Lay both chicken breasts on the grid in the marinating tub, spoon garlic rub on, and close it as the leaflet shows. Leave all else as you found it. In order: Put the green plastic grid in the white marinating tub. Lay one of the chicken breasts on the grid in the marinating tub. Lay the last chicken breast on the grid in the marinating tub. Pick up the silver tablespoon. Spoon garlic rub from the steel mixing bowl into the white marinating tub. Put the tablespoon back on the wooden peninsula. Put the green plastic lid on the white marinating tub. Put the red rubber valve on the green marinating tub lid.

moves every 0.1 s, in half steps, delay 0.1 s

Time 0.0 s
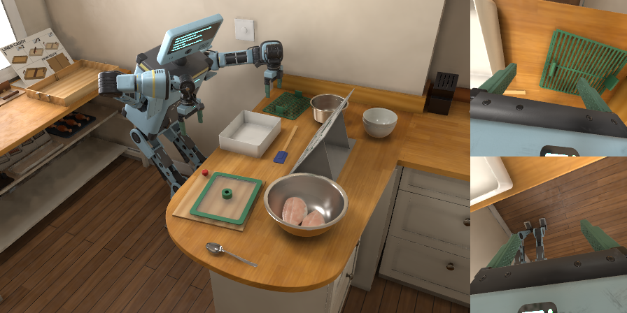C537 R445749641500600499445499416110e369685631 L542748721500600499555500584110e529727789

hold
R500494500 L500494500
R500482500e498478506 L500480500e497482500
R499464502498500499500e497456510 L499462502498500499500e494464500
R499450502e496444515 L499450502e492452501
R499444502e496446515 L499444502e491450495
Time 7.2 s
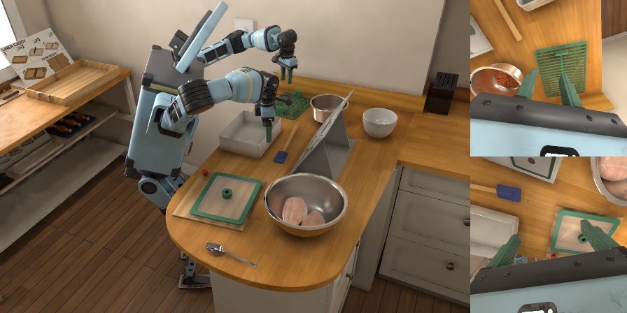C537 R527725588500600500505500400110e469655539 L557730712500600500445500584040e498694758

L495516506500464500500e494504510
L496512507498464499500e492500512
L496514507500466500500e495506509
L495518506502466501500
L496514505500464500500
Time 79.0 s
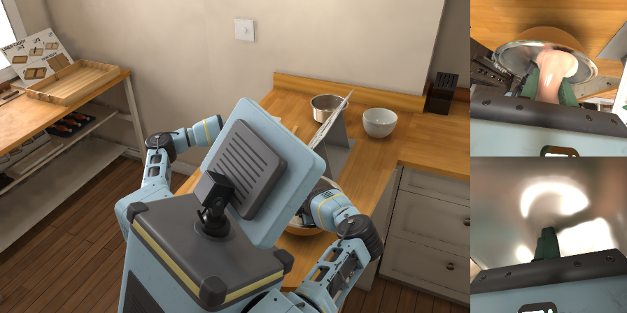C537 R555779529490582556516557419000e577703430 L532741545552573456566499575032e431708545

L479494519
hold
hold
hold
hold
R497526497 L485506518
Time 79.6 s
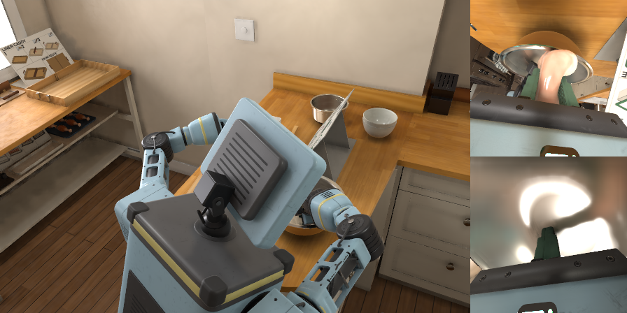C537 R555779529490583556516557419000e577703430 L528739547551573456566500575032e429708545

L475508526
R497522497 L470510529
L469512531
R498520496 L469512531
R506518492 L469512531
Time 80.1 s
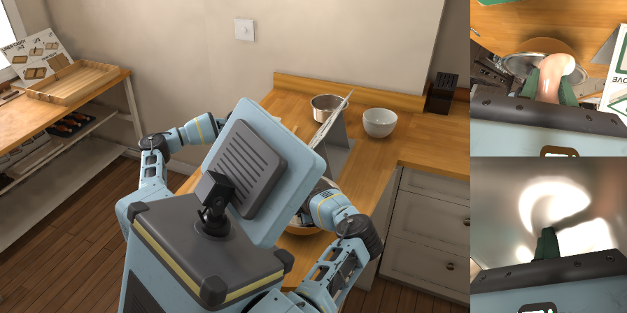C537 R554779529489583555516556419000e577703430 L523741552552573455566499575032e426709544

L470514529
L468514528
L478510520
L487506512
hold
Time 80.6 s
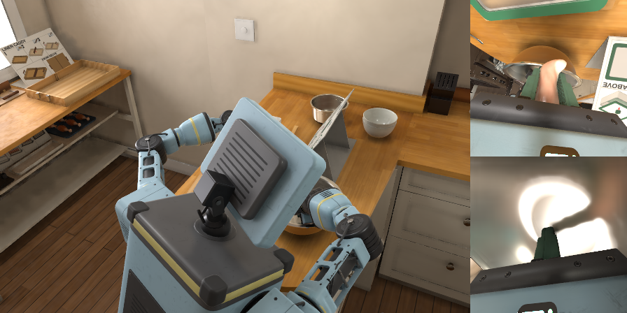C537 R554779529489583555516556419000e577703430 L518743557552574456566499576032e423710544

hold
hold
hold
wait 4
L491514508496500499500
R506520492 L485526511492500494500
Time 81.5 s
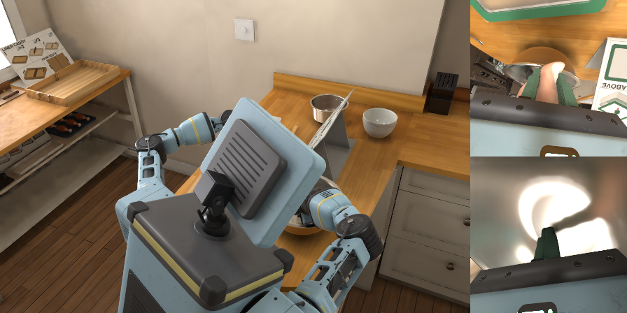C537 R554779529489583555516556419000e577703430 L518743557551574456565499576031e423710544

L484532513491500492500
L484532513491500492500
L488534511491502492500
L491536508491502492500
L493536505491500492500
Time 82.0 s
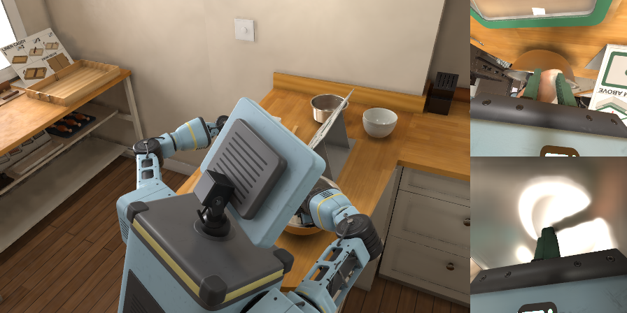C537 R554779529489582555516557419000e577703430 L514749560557566451566499576027e420713543

L497538503491500492500
L502536501492500491500
L504534498494500492500
L505532497494500495500e504508501
L505530497495500496500
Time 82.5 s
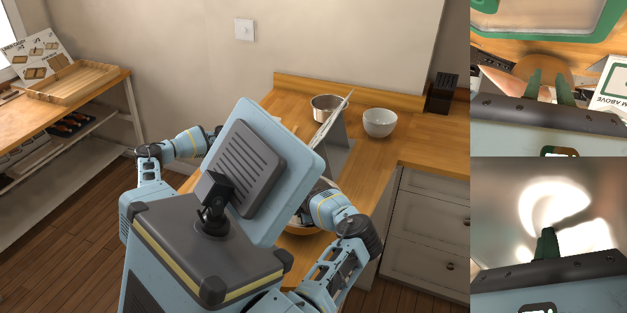C537 R554779529489583555516556419000e577703430 L514758560562557446566500575027e420718543

L504518498
L503508500498500499500
hold
hold
hold
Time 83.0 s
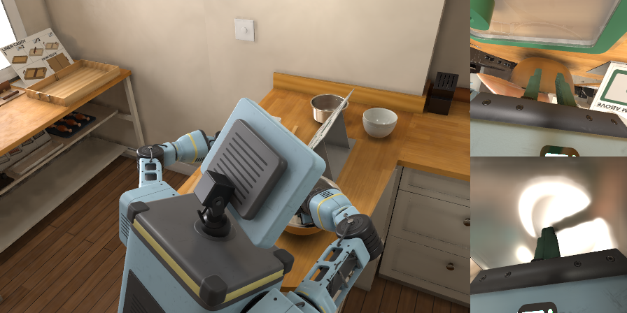C537 R554779529489582555516557419000e577704430 L514763560563554445566500575027e421719543

hold
hold
L503502500
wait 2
L504500501
hold
L499498504500500500533
L483486517
R505516494 L467472530
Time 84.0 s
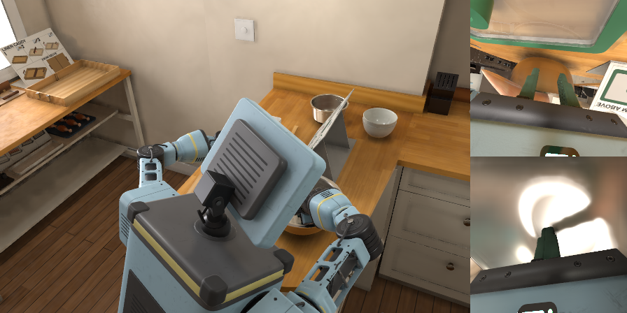C537 R554779529489582555516557419000e577704430 L514762560563554445566500575042e421719543

L460462535502498501500
R504512495 L463458531503498505540
L475450518511496515500
R503510497 L486446501516492524500
L496448489519490527500
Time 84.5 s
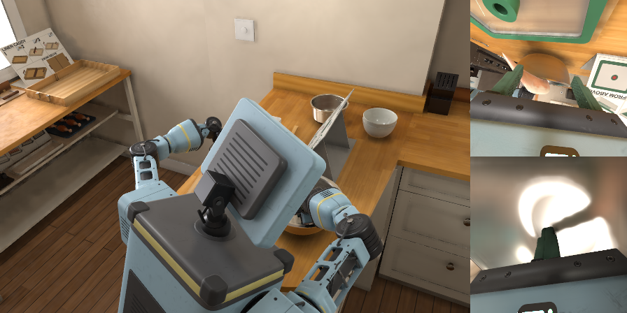C537 R554779529489583555516556419000e577703430 L505750567561562450564500577095e416715542

L501452483521490528500
L507454480521490528500
L511454475521490528500
R503508497 L516458469518490528500
L520460464518488528500
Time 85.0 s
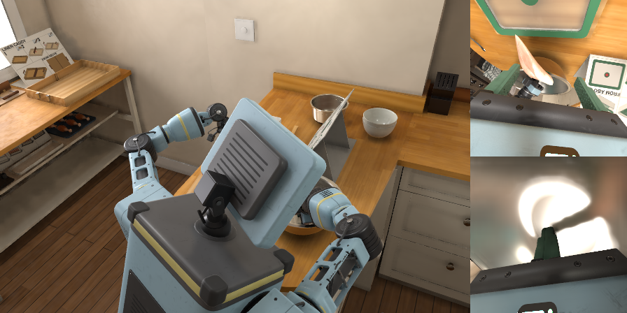C537 R554779529489583554516555418000e577704430 L506737561545584470555500583100e414707542

L525464455518488528500
L531464448515488529500e546460507
L535466443515486529500
L534470447515486526500
L520484467509492518500
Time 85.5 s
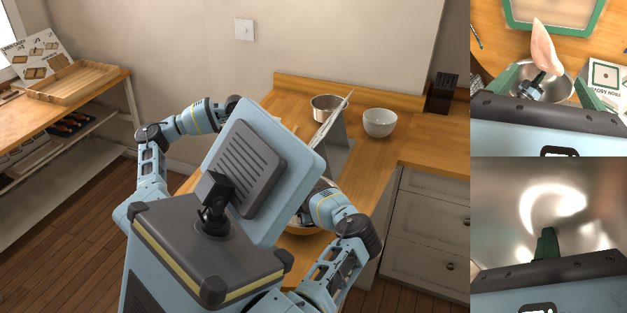C537 R554779529489583554516555418000e576703430 L513727547524596489544500590100e426697543

L506494490
hold
hold
L503536500498494496510
L503570500498486493500
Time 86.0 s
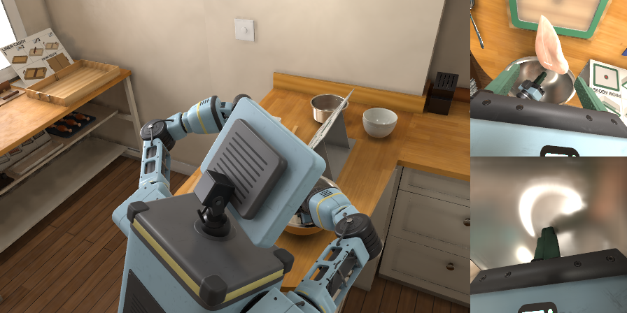C537 R554779529489583554516555418000e577703430 L515726545519598491542500591100e431695544

L500580500497484495500
L504572498497486495500
L508566496498492496500
L511558496
L513554498
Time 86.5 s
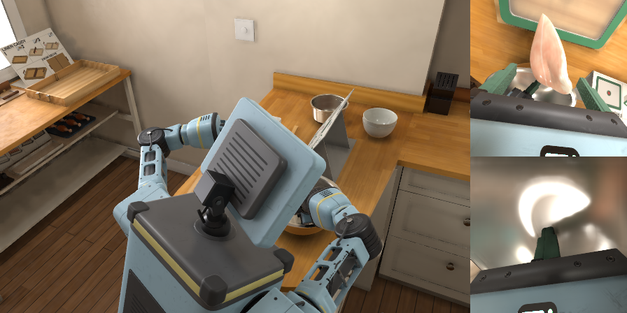C537 R554779529489583554516555418000e577703430 L516746544525597492531500595110e427702544

L514554496e509510502
L514552493
L512548495
L507532498
hold
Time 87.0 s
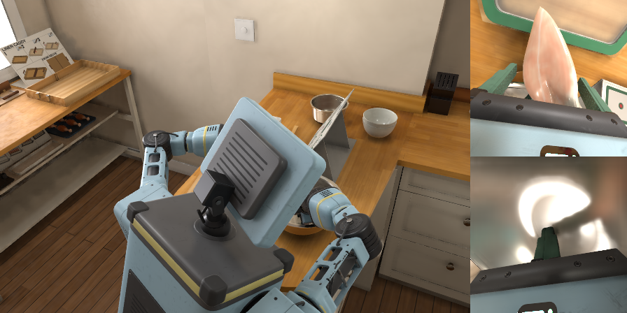C537 R554779529489583554516555418000e576703430 L519759543524597492532500595110e429706545

hold
L500500500500498500460
hold
L500500500500500500500
hold
hold
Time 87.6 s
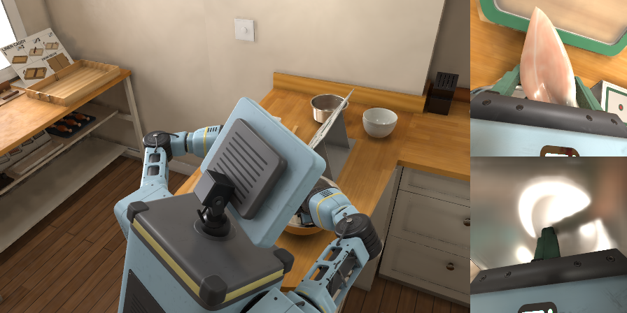C537 R554779529489583554516555418000e576703430 L519760543525597492531500595082e429707545

hold
hold
hold
L502500501500500500490
L502500501500500500490
L502502501500500500490
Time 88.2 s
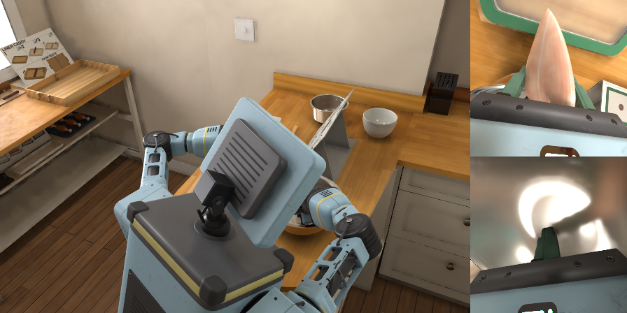C537 R554779529489583554516555418000e576703430 L519760543525597492531500595064e429707545

L502502501500500500490
L500500500500500500490
L500500500
hold
L502502501500500500490
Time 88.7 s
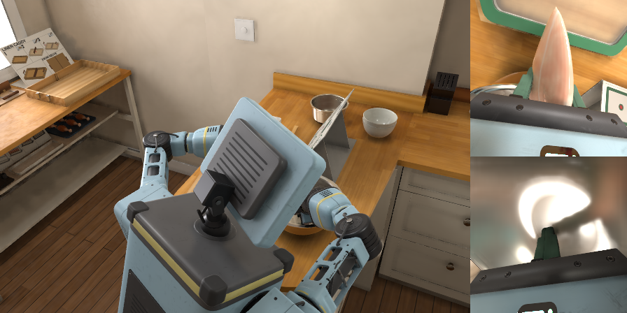C537 R554779529489583554516555418000e576703430 L519760543525597492531500595047e429707545

L502502501500500500490
L500500500500500500490
L500500500500500500490
L502500501500500500490
hold
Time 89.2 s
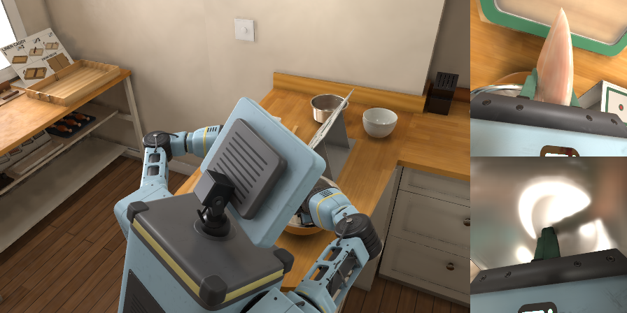C537 R554779529489583554516555418000e576703430 L519760543525597492531500595035e429707545

hold
hold
R503512497 L503502500500500500490
R503514497 L500502500500500500490
R503516497 L495504503500500500490
R503518497 L489508507500500500490
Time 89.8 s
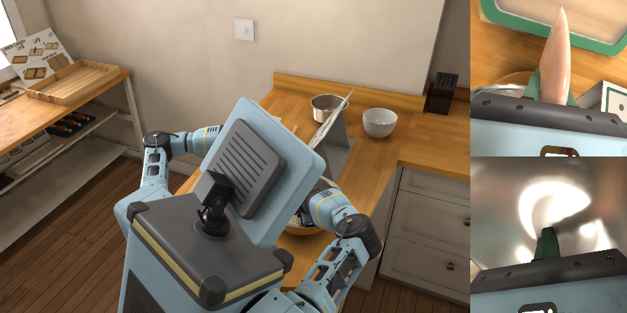C537 R554779529489583555516556418000e576703430 L519760543525597492531500595026e429707545

L485510508500500500490
L484510510501500498490
L488514508500500497490
L489516507498500496500
L492518506498500493500
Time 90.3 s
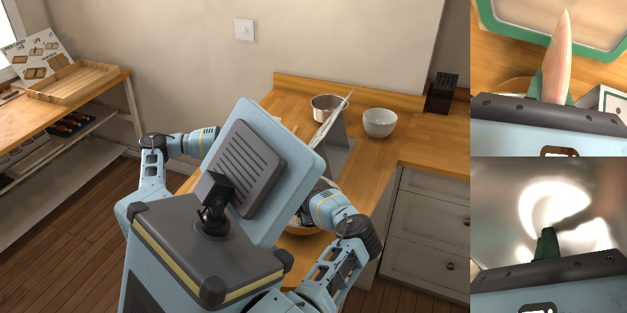C537 R554779529489583555516556419000e577704430 L516762544526596492531500595021e425708544

L493520505498500493500
L493522505498500493500
L495522503498500493500
L496516502
hold
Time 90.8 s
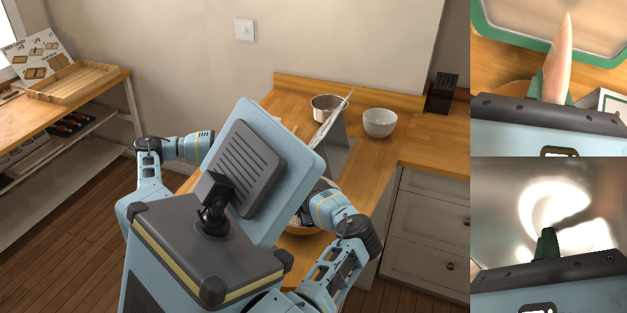C537 R554779529489583555516556419000e577704430 L515766545533594490531500595021e420710543

hold
L492506504500500503500
L484506507500500506500
L481504510500500506500
L478504510500500506500
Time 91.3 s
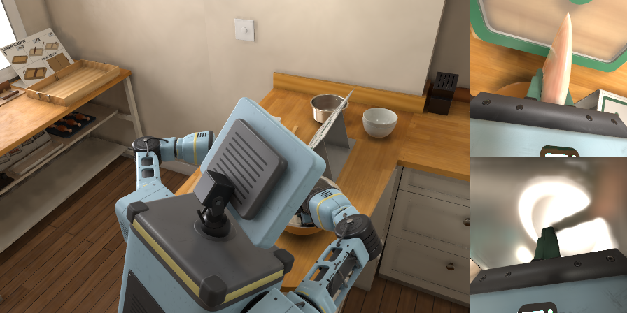C537 R554779529489583555516556419000e577704430 L513766546532594490531500595021e419710543

L477502512503500505500
L478502510503500505500
L485502508
R504522495
hold
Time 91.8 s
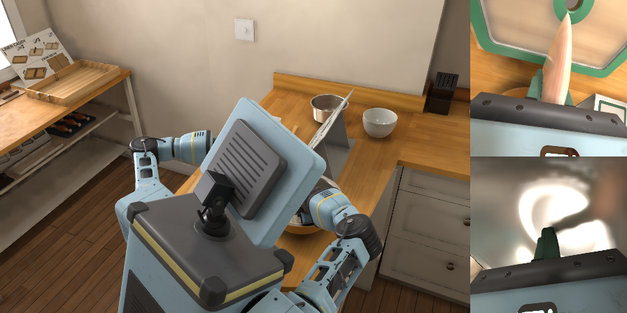C537 R554779529489583555516556419000e577703430 L509766547528596491532500595020e417710542

hold
hold
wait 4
Le496490499
Le496478499
Le498472499
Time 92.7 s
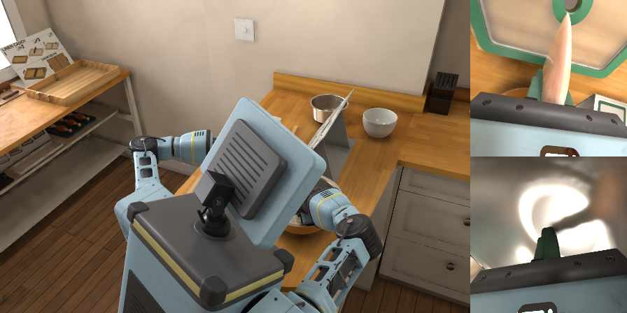C537 R554779529489583555516556419000e577703430 L508766548528596491531499595020e417709542

Le498476499
Le501474498
Le501476498
Le500472497
Le500470497
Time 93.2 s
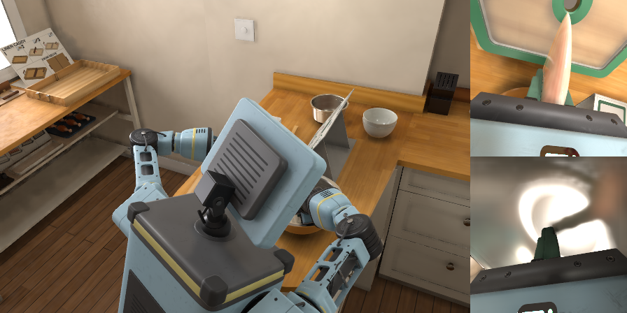C537 R554779529489583555516556419000e577703430 L508766548528596491531500595020e418702542

Le504468498
Le507470498
Re497508503 Le507466495
Le508462494
Le511464493
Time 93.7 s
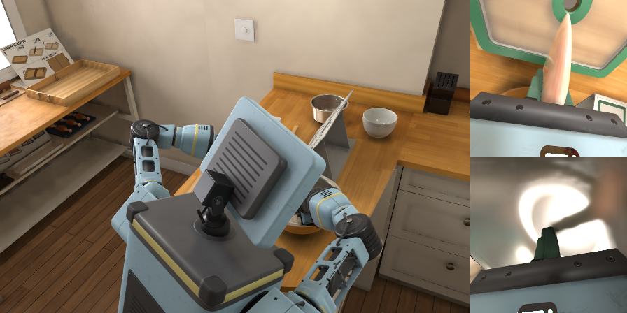C537 R554779529489583555516556419000e576703430 L509766548528596491531500595020e420693541

Le508470494
hold
hold
hold
L500510503500500503500
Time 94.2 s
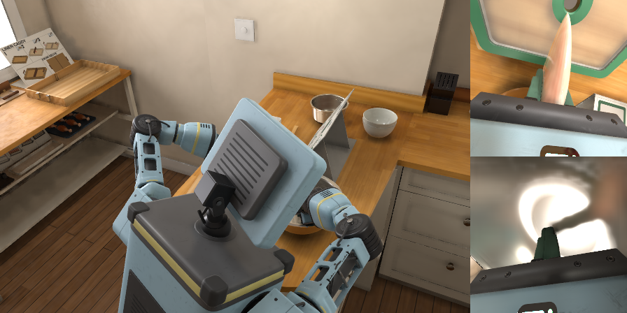C537 R554779529489583555516556419000e577703430 L509766548528596491531500595020e422687540

L504516501502500507500
L507518498502498510500e526502506
L508520496502498510500e523506507
L510520498504500508500e526506506
L511520496504500508500e526508506
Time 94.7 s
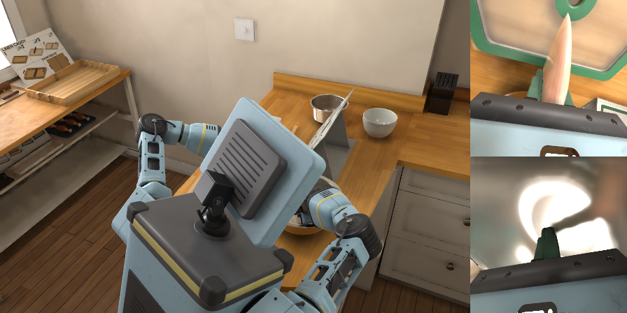C537 R554779529489583555516556419000e576703430 L510770547522597493531500595020e427687541

L512516495502500510500e527502505
L512518495502502510500e530502505
L511512496e521500502
hold
hold
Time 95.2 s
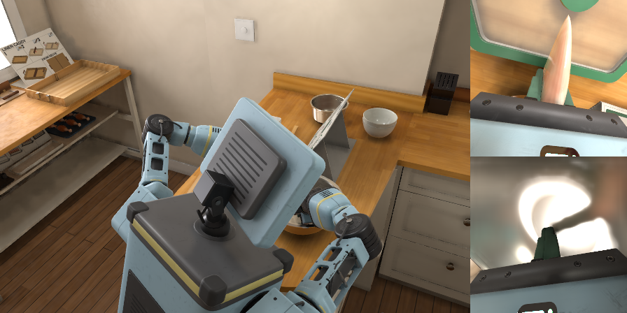C537 R554779529489583555516556419000e577703430 L512772546518598494531500595020e432689543

hold
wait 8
L499498502502500504500
L493494502502500507500e499506502
L492492504e499508502
L490492505502500507500e494504500
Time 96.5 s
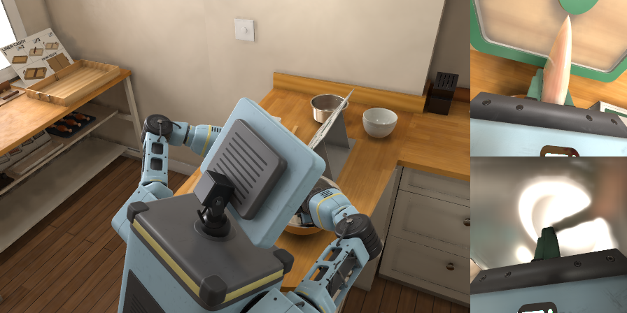C537 R554779529489583555516556419000e577704430 L511771546517598494531500595020e431689543

L488490505502500507500e492506501
L488492505e489510501
L486492507502500504500e490506499
L486492507e487506500
L486492507502500504500e484510500
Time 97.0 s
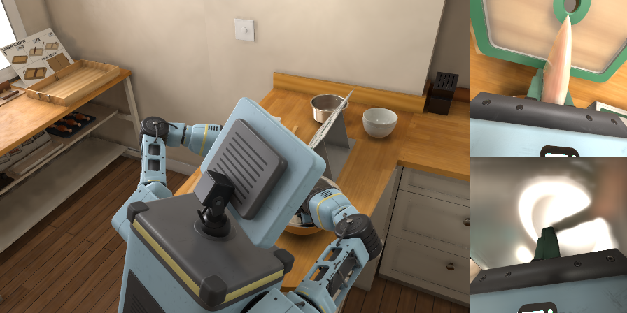C537 R554779529489583555516556419000e577704430 L508768548514599496531500595020e428691543

L485492508e484510500
Le487508500
hold
hold
L496502505
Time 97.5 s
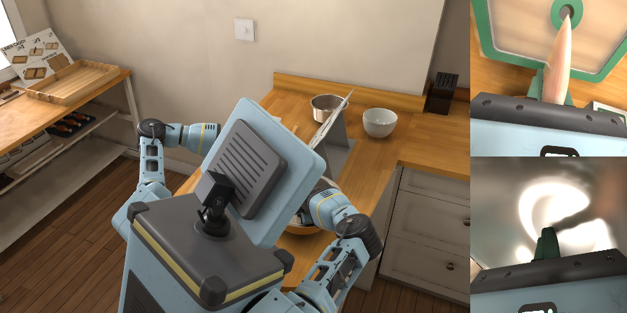C537 R554779529489583555516556419000e577703430 L506766548512599496531500595020e426693543

hold
hold
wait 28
R503514497 L510496498498500496500e497508503
R503510497497500500500 L525488492498500490500e499512504
R501504498500500500500 L530484489496500489500e504508501
